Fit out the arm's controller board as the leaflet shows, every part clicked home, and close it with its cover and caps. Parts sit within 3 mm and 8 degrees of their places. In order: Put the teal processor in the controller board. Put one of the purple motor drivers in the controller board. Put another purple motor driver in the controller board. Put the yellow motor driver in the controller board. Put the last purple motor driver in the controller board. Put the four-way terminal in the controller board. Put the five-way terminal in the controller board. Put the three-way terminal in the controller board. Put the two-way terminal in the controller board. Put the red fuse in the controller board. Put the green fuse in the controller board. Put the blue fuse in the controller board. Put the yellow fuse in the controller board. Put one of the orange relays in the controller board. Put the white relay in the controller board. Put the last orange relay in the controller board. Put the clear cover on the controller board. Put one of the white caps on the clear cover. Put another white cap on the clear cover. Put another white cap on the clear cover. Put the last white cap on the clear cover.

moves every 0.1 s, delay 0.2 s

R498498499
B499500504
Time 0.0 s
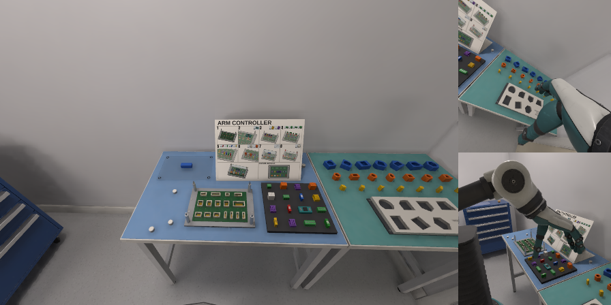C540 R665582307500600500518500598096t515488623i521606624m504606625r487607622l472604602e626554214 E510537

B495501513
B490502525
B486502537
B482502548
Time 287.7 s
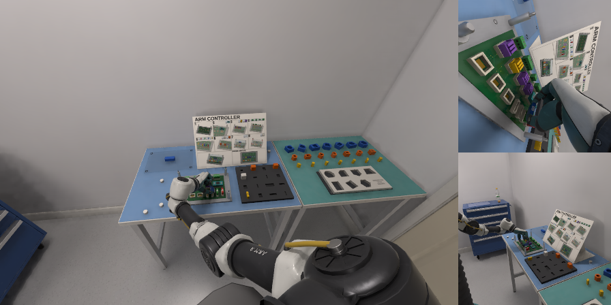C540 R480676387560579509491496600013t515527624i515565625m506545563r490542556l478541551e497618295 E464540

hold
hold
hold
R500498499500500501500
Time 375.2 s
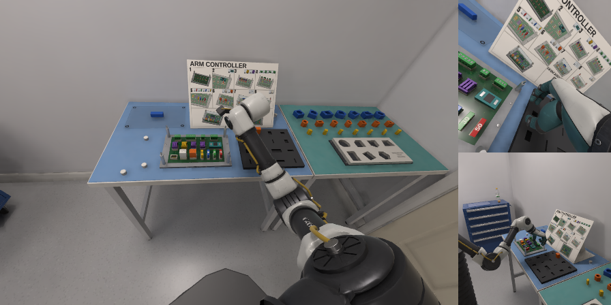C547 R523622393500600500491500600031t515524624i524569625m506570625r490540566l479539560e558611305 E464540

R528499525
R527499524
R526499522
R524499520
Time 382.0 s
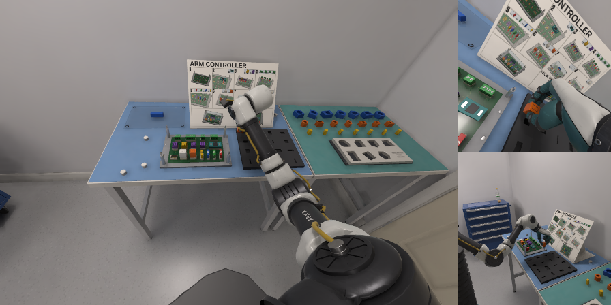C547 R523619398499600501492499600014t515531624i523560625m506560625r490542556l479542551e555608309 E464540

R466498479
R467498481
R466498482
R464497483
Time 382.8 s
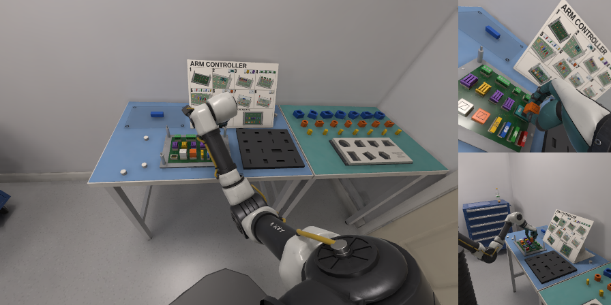C547 R495619384499600501491499600014t515531624i523560625m506560625r490542556l479542551e526617301 E464540

R464499484
R465500484
R464499484
R464498485
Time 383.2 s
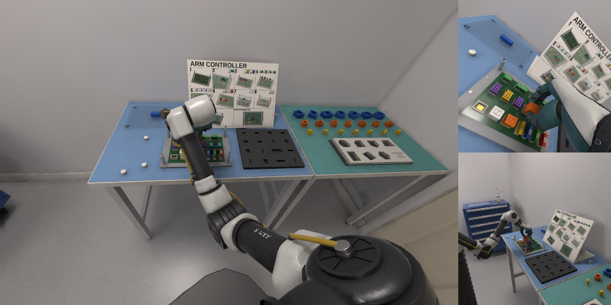C546 R481619378499600500491500600014t515531624i523560625m506560625r490542556l479542551e511616295 E464540

R465499484
R468499484
R473501487
R478505490
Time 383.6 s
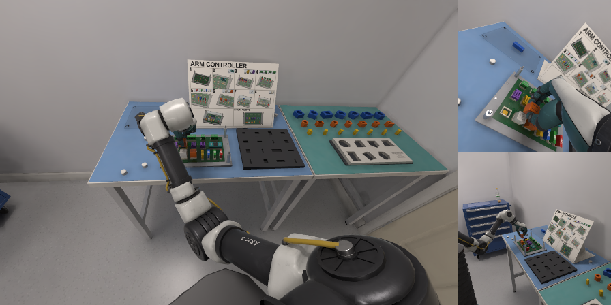C546 R466620373499600500491500600014t515531624i523560625m506560625r490542556l479542551e498614288 E464540

R487510493
R493514495
R498514498
R499513499
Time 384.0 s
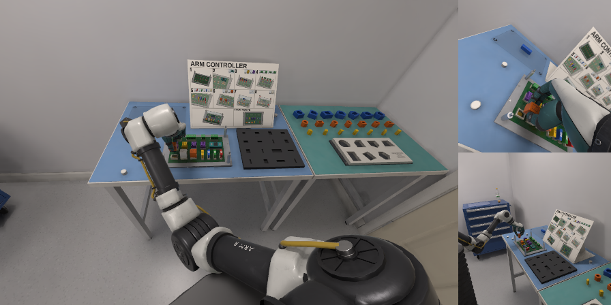C546 R459623369500600500491500600014t515531624i523560625m506560625r490542556l479542551e492612283 E464540

R500509499
R500504499
R500500499501500501500
hold
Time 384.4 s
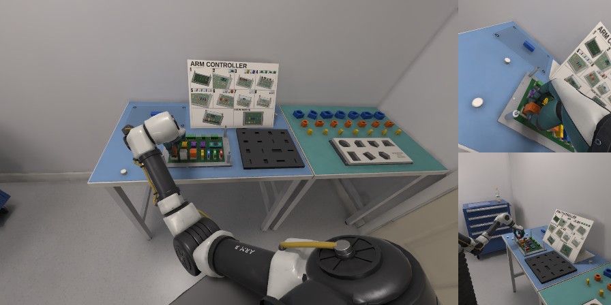C546 R458628369499600500491500600014t515531624i523560625m506560625r490542556l479542551e493614281 E464540

hold
hold
R500499499500500499500
R500500498
R500500498500501499500
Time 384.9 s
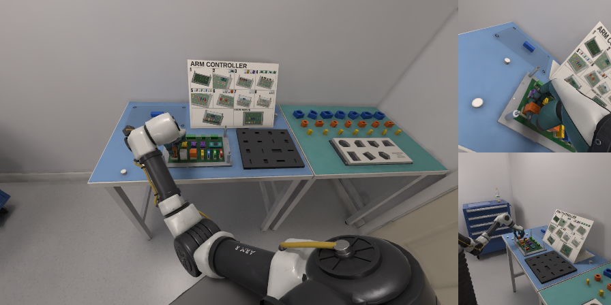C546 R458628369499600501491499600014t515531624i523560625m506560625r490542556l479542551e494615280 E464540

hold
R500499499
R500499499
R500500499
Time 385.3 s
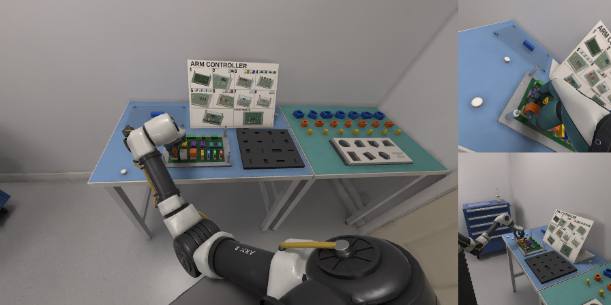C546 R458629369500600501492499600014t515531624i523560625m506560625r490542556l479542551e493615280 E464540

R500500499
R500500499
R500500499
hold
R500501499
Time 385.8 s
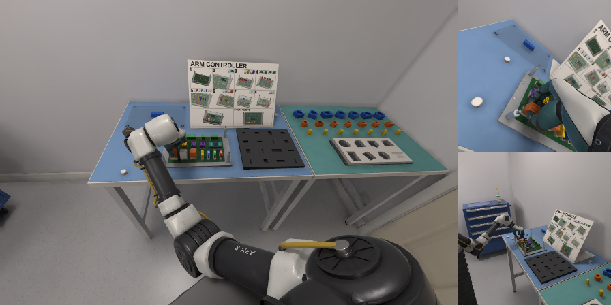C546 R458630369500600501492499600014t515531624i523560625m506560625r490542556l479542551e494615280 E464540

R500501499
R500501499
R500502499
R500498499
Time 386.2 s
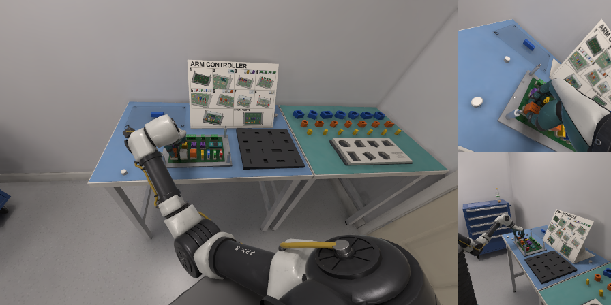C546 R458630369500600501492499600014t515531624i523560625m506560625r490542556l479542551e494615280 E464540

hold
hold
hold
hold
hold
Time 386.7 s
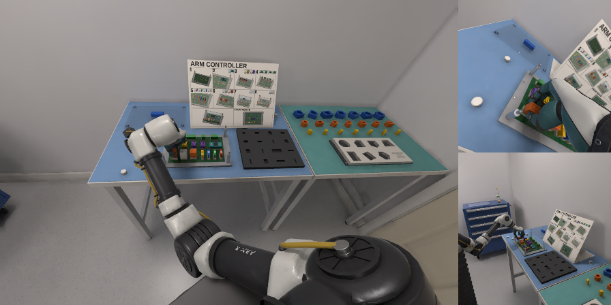C546 R458630369500600501492499600014t515531624i523560625m506560625r490542556l479542551e494615280 E464540

Rt504530487m499485493r500501499
R500501499
R500503498t504531487i497484494
R501506498
R500507498
R500508498
R500507498
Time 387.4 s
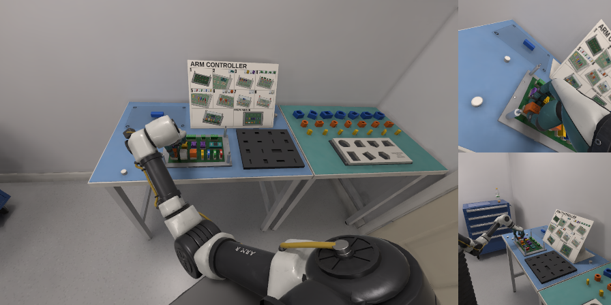C546 R458631369500600501492498600014t515531624i523560625m506560625r490543556l479542551e494615280 E464540

R500507499
R500506498
R500506498
R500507498
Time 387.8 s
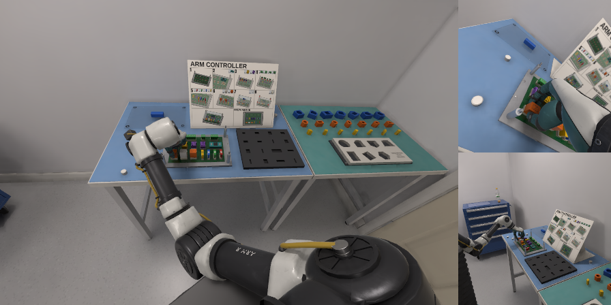C546 R458632370500600501492499600014t515531624i522560625m506560625r490543556l479542551e494616280 E464540

R500508498
hold
hold
R500509498
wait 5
R500507499
R500505499
R500503499
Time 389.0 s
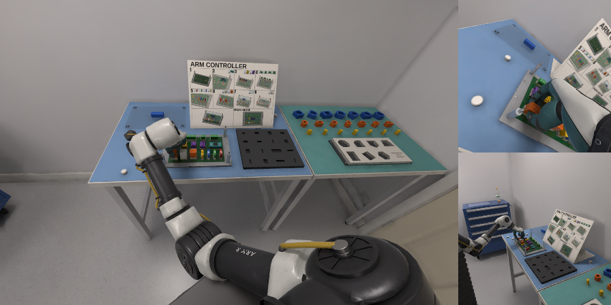C546 R458632370499600502492498600014t515531624i522560625m506560625r490543556l479542551e494616280 E464540

R500501499
R500500499
R500499499
hold
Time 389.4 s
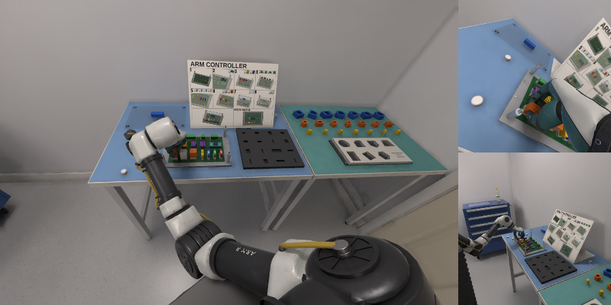C546 R458632370500600501492499600014t515531624i522560625m506560625r490543556l479542551e494616280 E464540

hold
Rt501517495i500492497m500493497
Rt499500500i500499500m500499500
Rt500498500i500502500m500502500
Rt500496500i499504500m500504500
Rt500495500i500507500m500507500r500499502l500499501
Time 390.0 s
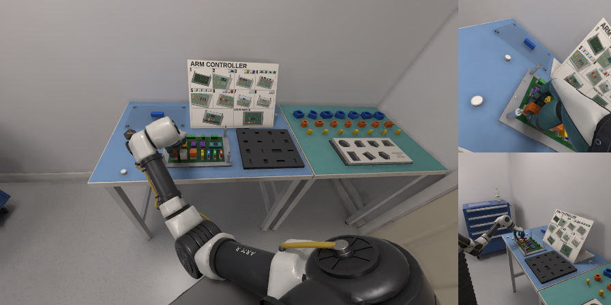C546 R458632369500600501492499600016t515529624i523561626m506561625r490543556l479542551e494616280 E464540

Rt500495500i500507500m500507500r500498506l501497503
Rt500498500i501504500m500504500r500499504l500498505
Rr500499503
Rt500501500r500499505l500500502
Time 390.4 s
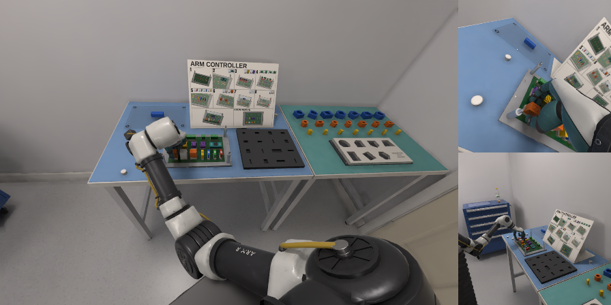C546 R458632369500600501492499600029t515524624i523568625m506568625r490541559l479540553e494616280 E464540

Rl500500502
Rr500500504
Rl500500502
hold
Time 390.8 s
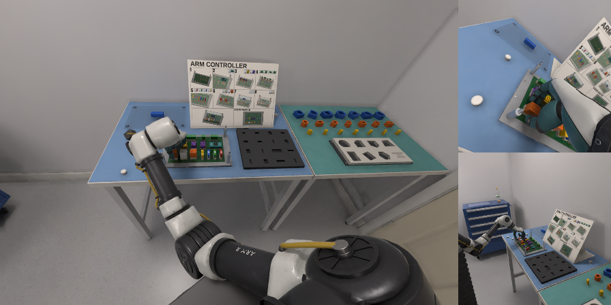C546 R458632369500600501492499600029t515525624i523568625m506568625r490540565l478539557e494616280 E464540

Rl500500502
R500496499
R500493499l501500501
R499491499
R499491499
R500492498
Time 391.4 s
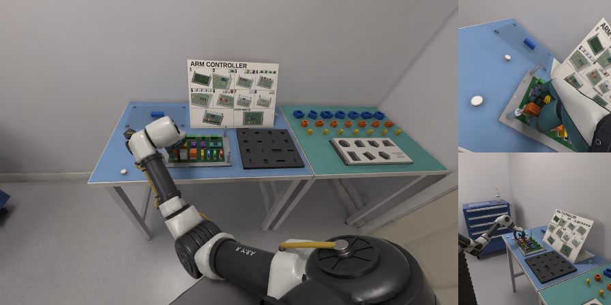C546 R458631369500600501492499600029t515525624i523568625m506568625r490540566l478539559e494615280 E464540

R500491498
R500488498
R500482499
R500476503500499500500
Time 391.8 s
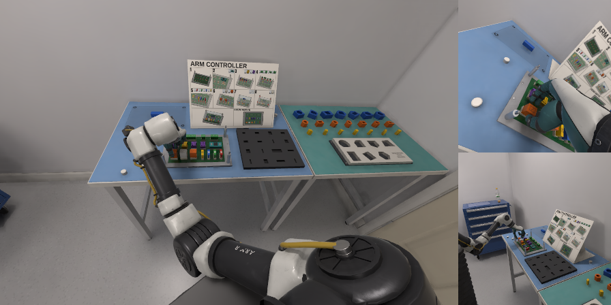C546 R458628369500600501492499600029t515525624i523568625m506568625r490540566l479539559e493614280 E464540

R500472507500497500500
R501473513500495500500
R502475516500495500500
R503479515500495500500
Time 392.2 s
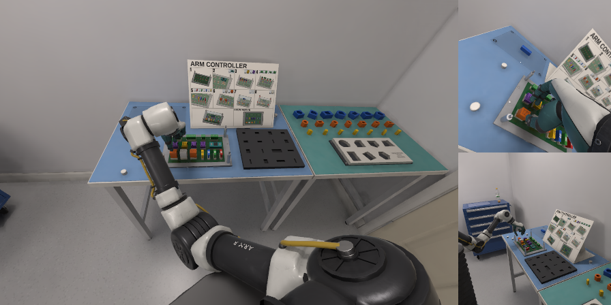C546 R458620371500600501490499599029t515525624i523568625m506568625r490540566l479539559e492611284 E464540

R502483512500496500500
R500490506
hold
hold
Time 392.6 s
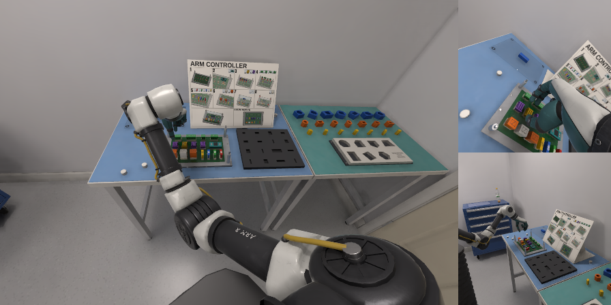C546 R459612377500600500483499599029t515525624i523568625m506568625r490540566l479539559e493607292 E464540

hold
B501502499
B506507495
B513514490
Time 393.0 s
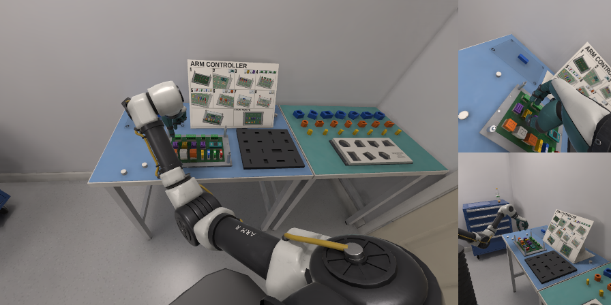C546 R459611377500600500483500599029t515525624i523568625m506568625r490540566l479539559e493606293 E464540

B519522485
B525529481
B531536477
B535541473
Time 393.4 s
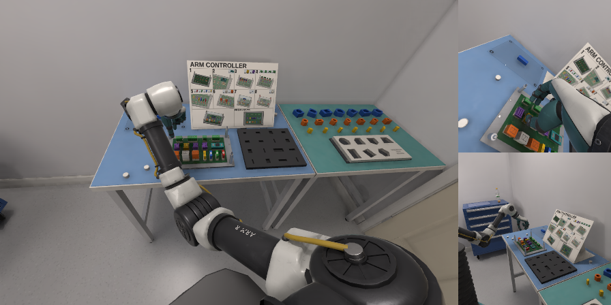C547 R458611377500600500483499598029t515525624i523568625m506568625r490540566l479539559e493606293 E464540

B539544470
B542547468
B543549467
B545551466
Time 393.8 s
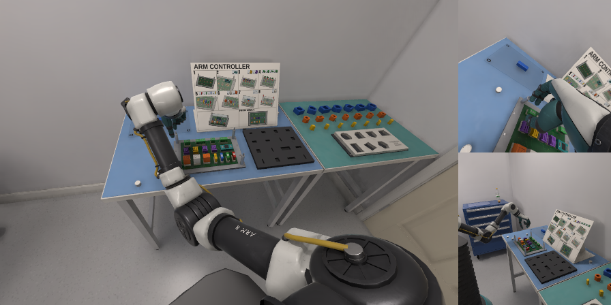C546 R459611378500600501483499598029t515525624i523568625m506568625r490540566l479539559e494606293 E464540

B545551466
B543549467
R501498499 B541546469
B538542471
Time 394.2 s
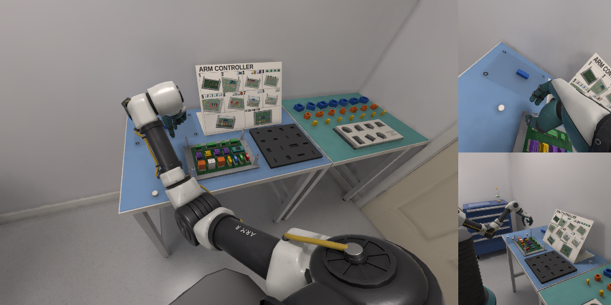C546 R459611378500600500483500599029t515525624i523568625m506568625r490540566l479539559e496606293 E464540

B534538474
B527532478
B523526482
B517519487
